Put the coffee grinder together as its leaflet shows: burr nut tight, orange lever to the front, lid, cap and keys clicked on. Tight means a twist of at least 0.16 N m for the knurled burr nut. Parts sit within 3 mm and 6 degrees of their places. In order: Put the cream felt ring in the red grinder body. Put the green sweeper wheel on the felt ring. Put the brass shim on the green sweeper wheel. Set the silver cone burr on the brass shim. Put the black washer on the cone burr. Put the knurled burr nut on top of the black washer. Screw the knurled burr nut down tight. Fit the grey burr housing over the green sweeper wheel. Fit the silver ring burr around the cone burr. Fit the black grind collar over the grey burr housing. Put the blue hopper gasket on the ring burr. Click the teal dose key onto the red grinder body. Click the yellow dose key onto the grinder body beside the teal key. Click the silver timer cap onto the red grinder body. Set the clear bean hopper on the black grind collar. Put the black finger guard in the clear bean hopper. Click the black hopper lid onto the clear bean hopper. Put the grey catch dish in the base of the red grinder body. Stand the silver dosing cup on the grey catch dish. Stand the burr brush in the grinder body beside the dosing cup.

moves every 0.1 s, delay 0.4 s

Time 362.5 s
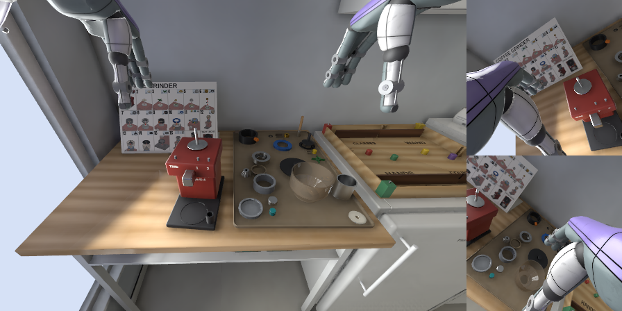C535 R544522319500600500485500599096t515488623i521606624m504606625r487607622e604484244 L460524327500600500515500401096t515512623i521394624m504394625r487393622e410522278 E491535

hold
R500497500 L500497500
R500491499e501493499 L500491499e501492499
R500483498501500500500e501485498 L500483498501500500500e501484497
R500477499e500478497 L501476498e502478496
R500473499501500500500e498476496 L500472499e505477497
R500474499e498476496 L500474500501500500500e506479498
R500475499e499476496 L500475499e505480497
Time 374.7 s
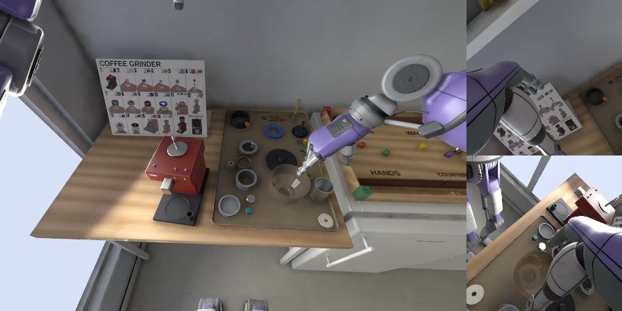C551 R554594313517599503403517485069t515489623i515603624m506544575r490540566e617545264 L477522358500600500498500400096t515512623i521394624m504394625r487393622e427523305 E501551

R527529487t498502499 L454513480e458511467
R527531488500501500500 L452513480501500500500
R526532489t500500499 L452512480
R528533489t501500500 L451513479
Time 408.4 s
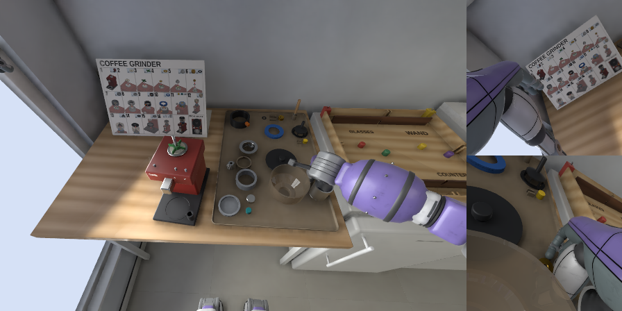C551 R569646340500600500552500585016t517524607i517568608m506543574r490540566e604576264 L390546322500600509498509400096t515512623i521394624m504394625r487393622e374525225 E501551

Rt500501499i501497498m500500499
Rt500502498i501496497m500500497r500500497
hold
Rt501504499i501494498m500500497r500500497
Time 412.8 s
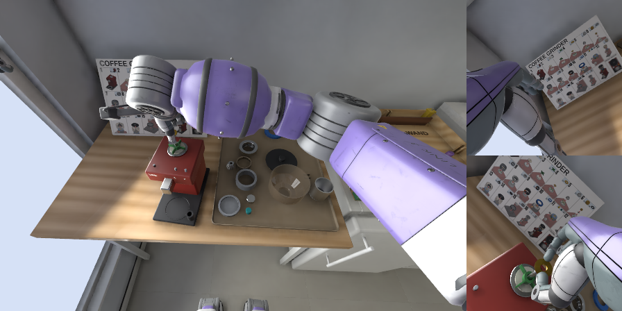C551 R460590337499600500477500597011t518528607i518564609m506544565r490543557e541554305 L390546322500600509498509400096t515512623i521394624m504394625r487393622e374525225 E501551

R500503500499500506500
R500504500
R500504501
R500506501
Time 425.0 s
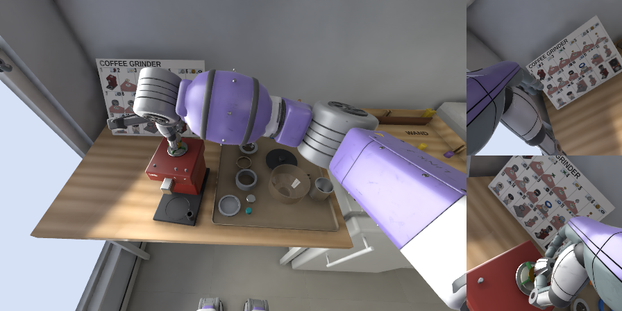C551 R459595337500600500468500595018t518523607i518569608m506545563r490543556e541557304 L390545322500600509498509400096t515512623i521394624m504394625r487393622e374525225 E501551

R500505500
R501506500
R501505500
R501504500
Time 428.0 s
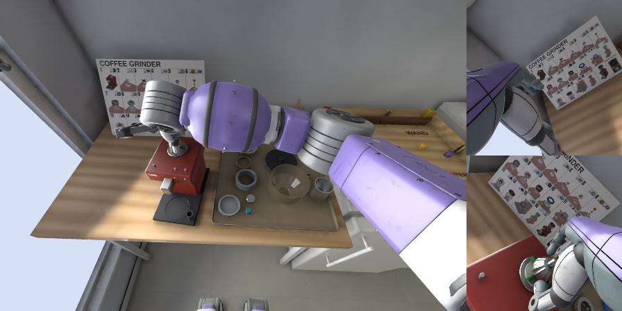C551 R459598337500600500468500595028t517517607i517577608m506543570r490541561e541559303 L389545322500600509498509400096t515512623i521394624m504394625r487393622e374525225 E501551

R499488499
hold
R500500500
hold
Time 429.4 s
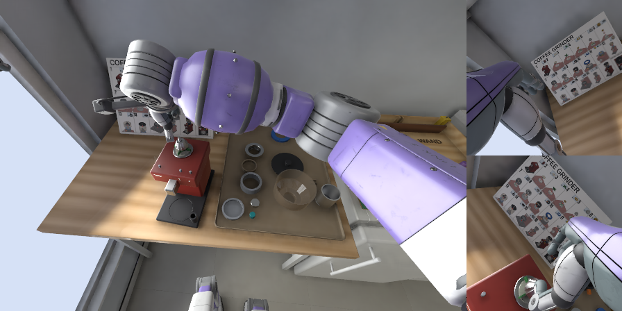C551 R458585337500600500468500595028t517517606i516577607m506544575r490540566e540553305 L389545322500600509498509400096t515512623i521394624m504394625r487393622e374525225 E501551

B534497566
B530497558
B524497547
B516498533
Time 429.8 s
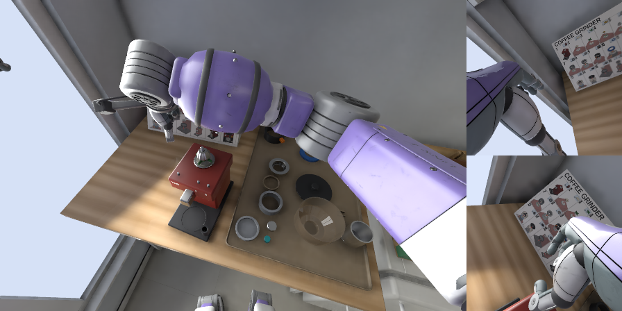C551 R458585337500600500468500595028t517517606i516577607m506544575r490540566e541553302 L389545322500600509498509400096t515512623i521394624m504394625r487393622e374525226 E501551

B508499516
hold
hold
hold
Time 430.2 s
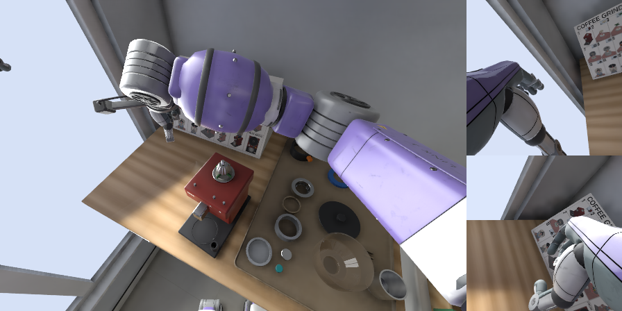C551 R458586337501600500468500595028t517517606i516577607m506544575r490540566e540553304 L390545322500600509498509400096t515512623i521394624m504394625r487393622e374525224 E501551

hold
hold
R511503502500503500500t500504500i500496500
R524506503500507500500t500505500i500495500
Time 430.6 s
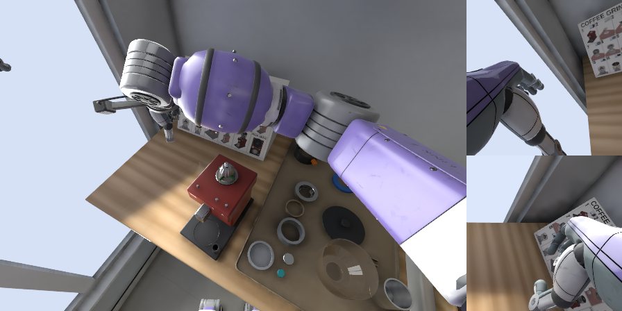C551 R458585337500600500468500595028t517517606i516577607m506544575r490540566e540553305 L389545322500600509498509400096t515512623i521394624m504394625r487393622e374525225 E501551

R537510505500512500500i500495500
R545513506500516500500t500501500i500498500
R549515507500517500500t500507498i501492497m500500497r500500498
R549515507500517500500t500501500i500499500m500500499r500500501e534508494
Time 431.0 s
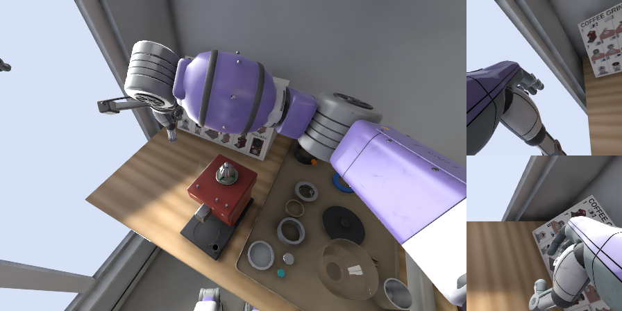C551 R463587337500600500473500596023t516520606i516574607m506544575r490540566e544555305 L390545322500600509498509400096t515512623i521394624m504394625r487393622e374525225 E501551

R550516507500518500500t501504499i501495499m500500499r500500499
R550516508500517499500t500497501i499503502m500500502r500500501
R551516508499518499500m500500501
R551514509499518500500
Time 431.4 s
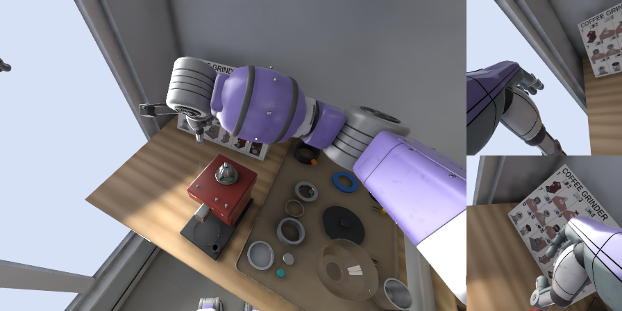C551 R480592340500600500493500600016t516525606i517568606m506544573r490540565e554559303 L390545322500600509498509400096t515512623i521394624m504394625r487393622e374525225 E501551

R549515509500517500500t500499500e528504489
R550517509500517499500
R550518508500517499500
R551519507500518500500
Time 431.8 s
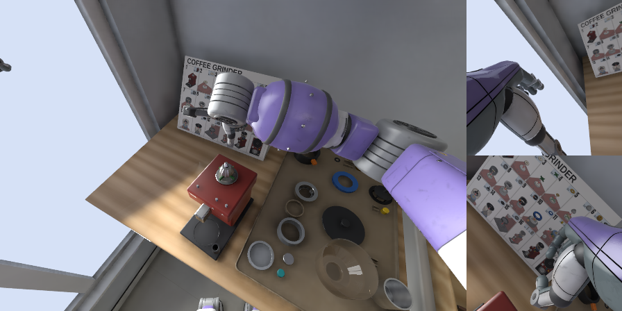C551 R502598343500600500519500598018t516523606i517570608m506543574r490540566e568563299 L389545322500600509498509400096t515512623i521394624m504394625r487393622e374525225 E501551

R552518507500518500500
R551515508500517500500e522500486
R549515509500517500500e519498488
R550518509500518499500e516500488
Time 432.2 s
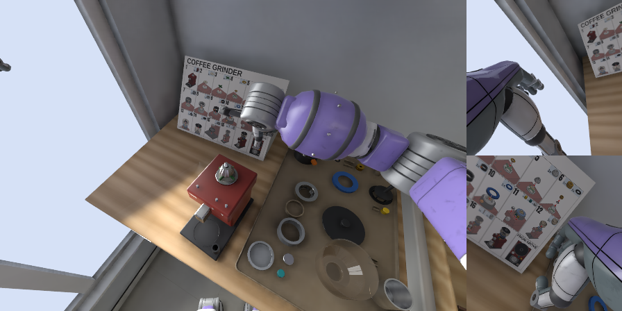C551 R523606347500600500544500590019t516523606i517570608m506543574r490540566e580565293 L390545322500600509498509400096t515512623i521394624m504394625r487393622e374525225 E501551

R550517509500518499500e514501489
R552513510500517500500
R551513509500517500500
R551513509501517500500
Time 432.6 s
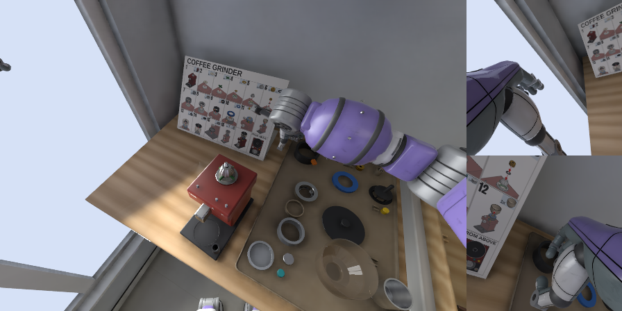C551 R545613350500600500565501576019t516523606i517570608m506543574r490540566e589566287 L389545322500600509498509400096t515512623i521394624m504394625r487393622e374525225 E501551

R550516509501517500500
R550517509500518499500
R551517509500518499500e500498501
R550515508500517500500
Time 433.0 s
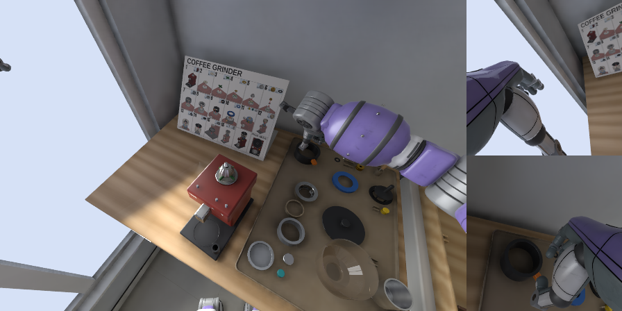C551 R570620355499600500584501554019t516523606i517570608m506543574r490540566e595567282 L389545322500600509498509400096t515512623i521394624m504394625r487393622e374525225 E501551

R545516507501516500500
R534519504501515499500
R520520502500510499500
R509519501500505500500
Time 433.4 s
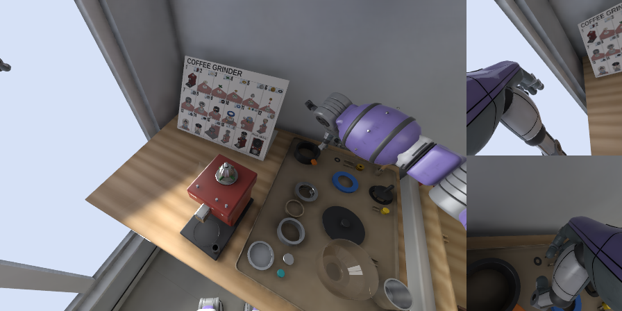C551 R592627359499600499595501530019t516523606i517570608m506543574r490540566e596566282 L390545322500600509498509400096t515512623i521394624m504394625r487393622e374525225 E501551

R503512500
R500505500
hold
hold
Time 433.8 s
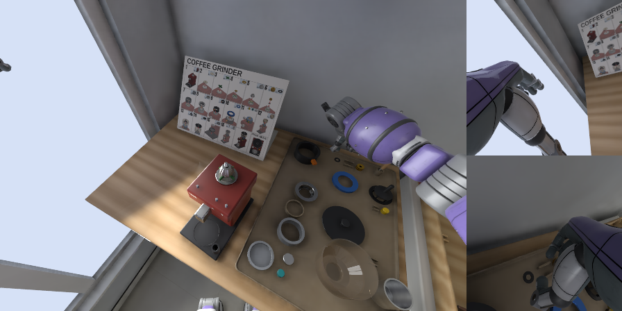C551 R602634360499600499599501515019t516523606i517570608m506543574r490540566e592568283 L389545322500600509498509400096t515512623i521394624m504394625r487393622e374525225 E501551

R500500500
hold
hold
hold
hold
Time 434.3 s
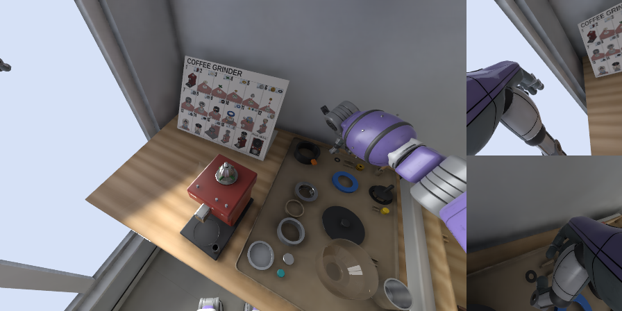C551 R602636360499600500599501515019t516523606i517570608m506543574r490540566e591569284 L389545322500600509498509400096t515512623i521394624m504394625r487393622e374525225 E501551

R500500499
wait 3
R500509501
R501519501500499499500
R501524500
R501522500
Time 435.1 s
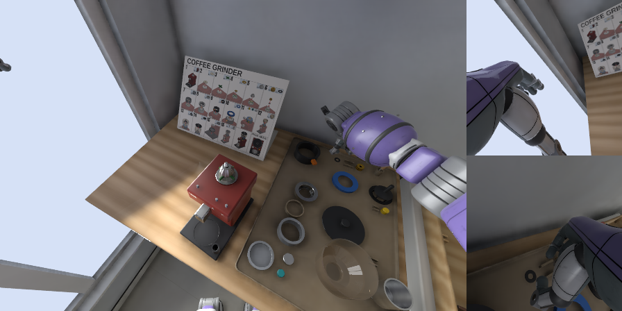C551 R602636360500600500599501515019t516523606i517570608m506543574r490540566e591569284 L390545322500600509498509400096t515512623i521394624m504394625r487393622e374525225 E501551

R501518500
R500514501
hold
R500502500
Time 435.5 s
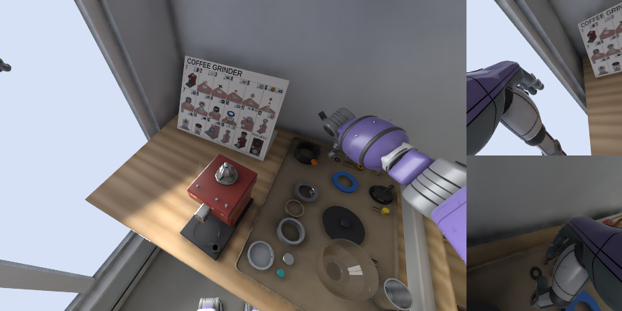C551 R602643360500600500599500516019t516523606i517570608m506543574r490540566e588572284 L390545322500600509498509400096t515512623i521394624m504394625r487393622e374525225 E501551

Ri500501500
hold
Rt500503500i500498501
Rt501505500i501496501
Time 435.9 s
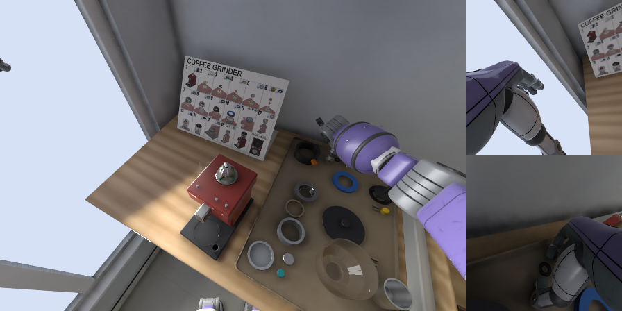C551 R603648360500600500599500515019t516523606i517570607m506543574r490540566e585574285 L390545322500600509498509400096t515512623i521394624m504394625r487393622e374525225 E501551

R500502500
Ri501495500
R499501500t500502500i500496500
Ri500496501
Rt500502501i500496501
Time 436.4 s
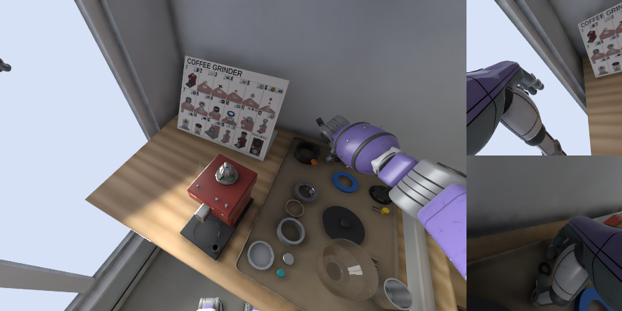C551 R603648360501600500599499515014t517526606i518568607m506543574r490540566e585574285 L390545322500600509498509400096t515512623i521394624m504394625r487393622e374525225 E501551

Rt500503501i500496501
Rt500504500i500496500
Rt500500499i500499499
Rt501503498i501496498m500500498r500500498
R500499500t501504498i501495498m500500497r500500497 L500499500
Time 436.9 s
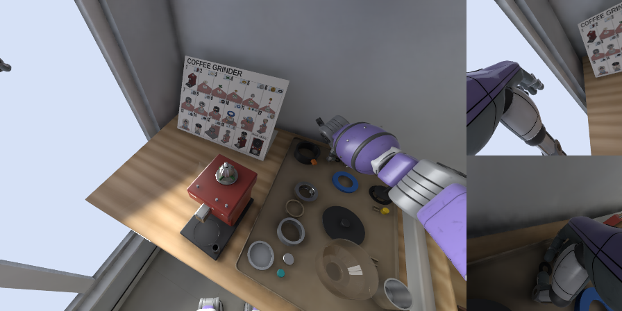C551 R603648360501600500599499516008t517529606i518562608m506543574r490540566e585574285 L390545322500600509498509400096t515512623i521394624m504394625r487393622e374525225 E501551

R499491499m500500497r500500497
R498484498500498500500m500500497r500500497
R491477496500492500500m500500497r500500497
R482474492500486500500
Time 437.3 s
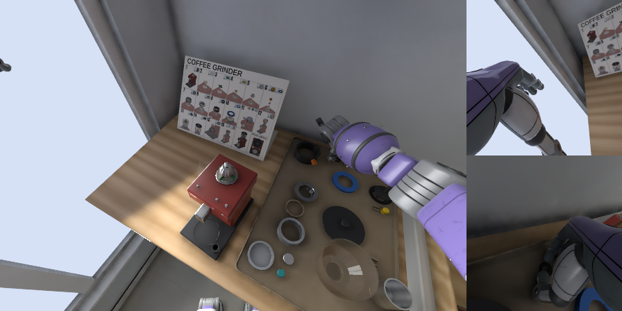C551 R603648360500600500599500516007t517530606i518561607m506543573r490540565e585574285 L390545322500600509498509400096t515512623i521394624m504394625r487393622e374525225 E501551

R472474488500483501500m500500497r500500497
R466476486499481501500
R462477484499481500500m500500497r500501497
R459477483499481500500e515492490
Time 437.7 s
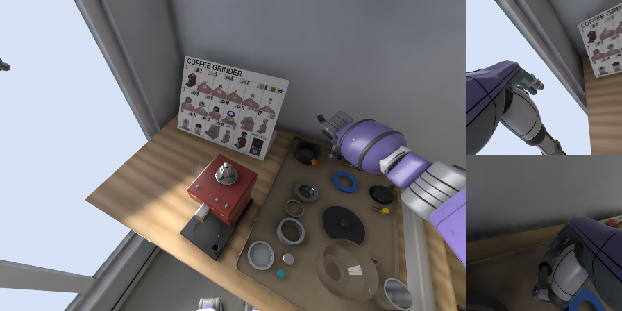C551 R600641359501600500597499523007t518531607i518561608m506544569r490540561e593572280 L389545322500600509498509400096t515512623i521394624m504394625r487393622e374525225 E501551

R458478482499481500500m500500497e512491493
R457479481499480501500t499503498m500501498r500501499
R457479480499480501500
R457480480499481500500
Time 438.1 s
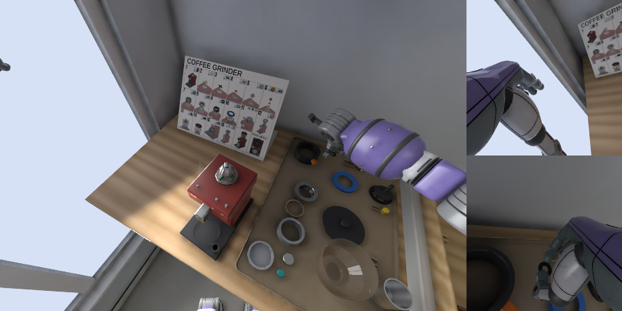C551 R587632354501600500589499545007t518531607i518562608m506544566r490540558e599570275 L389545322500600509498509400096t515512623i521394624m504394625r487393622e374525225 E501551

R457479482500481500500m500501499r499501499
R458479484500481501500
R460478485499481501500e497494508
R460478484499481500500e495493510
